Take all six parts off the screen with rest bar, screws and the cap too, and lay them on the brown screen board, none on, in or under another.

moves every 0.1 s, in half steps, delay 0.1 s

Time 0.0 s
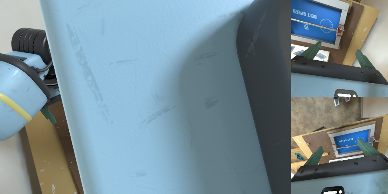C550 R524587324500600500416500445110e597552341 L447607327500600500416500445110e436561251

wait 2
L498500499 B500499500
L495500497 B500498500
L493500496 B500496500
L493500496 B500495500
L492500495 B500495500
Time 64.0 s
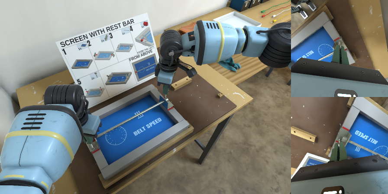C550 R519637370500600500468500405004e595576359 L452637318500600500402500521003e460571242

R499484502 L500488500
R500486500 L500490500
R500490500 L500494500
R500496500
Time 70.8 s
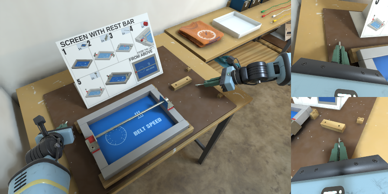C550 R569658400426560530537500593004e682602367 L417657344481560578597500523004e461599237

R505512496 L500518493498500499508
R504512500 L500520493
R503510502 L500520496
R502508501 L499516497
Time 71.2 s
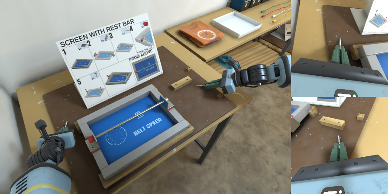C550 R571660400426560530537500593004e682603366 L417660342482560578597500523004e462601236

R503508499 L501512498
R501506498
hold
L499502502
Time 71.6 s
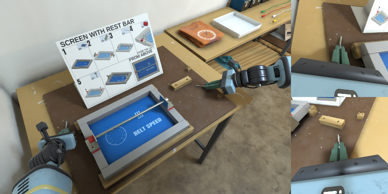C550 R571661400425559530537500593004e683603366 L417662342482560578597500523004e462602235

hold
R500504500499500497530 L499502502500500500530
hold
hold
hold
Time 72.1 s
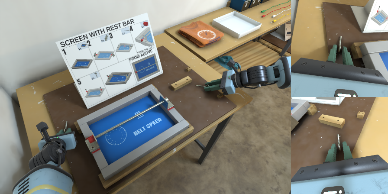C550 R571662400426560530537500593029e682603366 L417662342482560578597500523027e462602236

hold
hold
hold
hold
R504488498 L500488493497502501500
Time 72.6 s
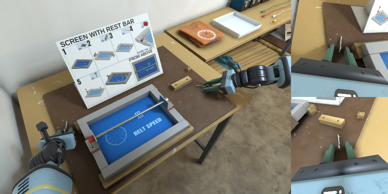C550 R571662400426560530537500593034e682603366 L417662342482560578597500523034e462602236

R508474495499498497500 L500476488494502501500
R508468495502498494500 L500468486493502503500
R504470493501498491500 L504472486493504503500
R502472494501496491500 L506474487493504503500
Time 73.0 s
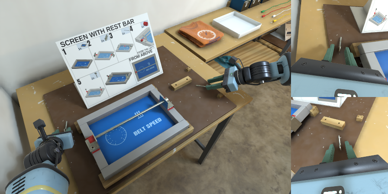C550 R572657399428562530536498593034e684600366 L417657340482563576598502522034e461598233

R502474497501496491500 L507474485491506504500
R499476497502494489500 L510476485490508505500
R493476496503494488500 L512476484489508507500
R485476490502492485500e479476515 L516476486486510508500
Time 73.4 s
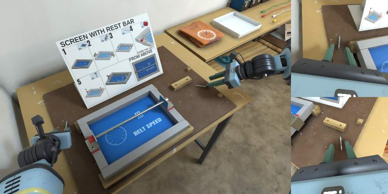C550 R572651398431567528533494594034e684596367 L419652336483567572598507516034e459593230

R478474486503490483500 L514474485482512510500
R470474481503488481500 L516476486479516511500
R464478478504488479500 L517476485479518511500
R460478477504486479500 L520476484478520509500
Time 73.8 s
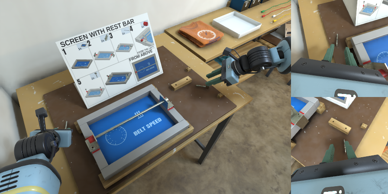C550 R567646394439575525524488596034e677591371 L422646333485575564599516505034e459588228

R455478474502484478500 L522478483476520511500
R452478472503484476500 L526480485476522511500e500474504
R448480470503484476500 L523484486476524511500e499476509
R450482471502482478500 L521484485478524509500e500480512
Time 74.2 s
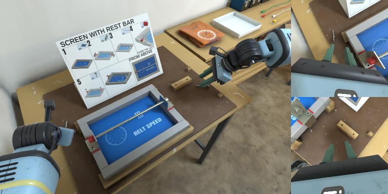C550 R557641389450584520510482598034e664587375 L427641330487584553596523486034e458584228

R454486471502482478500 L522488483477524507500
R457486475502482478500 L523486486480524506500
R458494473501482479500 L525496487478522505500
R461496476500484481500 L522496491480522506500
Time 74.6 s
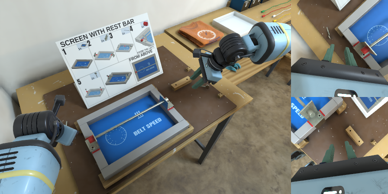C550 R547638383462591515494481598034e647583377 L432639326491591541591525465034e458580230

R466498476499484483500 L521498489481522504500
R467500477499484483500e440484493 L521500489482520503500
R466500479498484485500 L521498492485520502500
R466500479498484485500 L521498492485520502500
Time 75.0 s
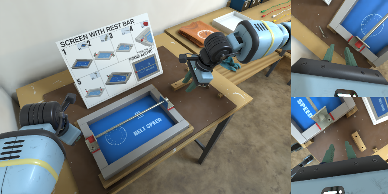C550 R540638377473596511479483596034e633580376 L437639324493596529583521448034e459578234

R466500479498484485500 L521498492485520502500
R464500478498484485500 L523500493483522501500
R464500478498484485500 L524500496483522501500
R465500480498484485500 L524500496484520499500
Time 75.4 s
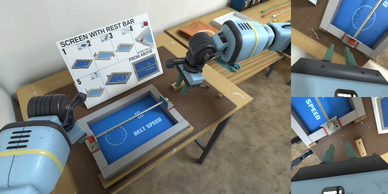C550 R532638373483598506466488593034e620579373 L442638323496598518573515434034e459577237

R467502484497484486500 L527500495484520499500
R468502483497486486500 L525500497487520499500
R468502480497486486500 L526500500487520499500
R467502481496484488500 L524500499485520498500
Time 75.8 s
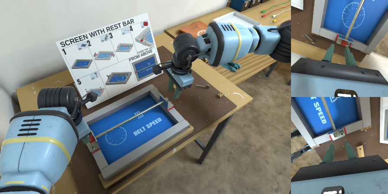C550 R525638369493600503455495589034e607578367 L447638322498600508562507422034e460576242

R468502483496484488500 L522500499487520499500
R481502488 L514500500492512497500
R493500496
hold
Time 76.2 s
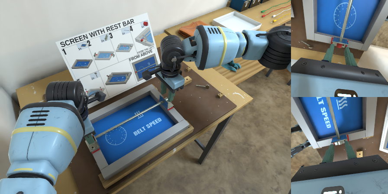C550 R520638366500600500447500585034e597579360 L451638322500600500553500415034e461576246

hold
R500506500 L500508500
R500512500 L501514498
R501518498 L501518498e501498503
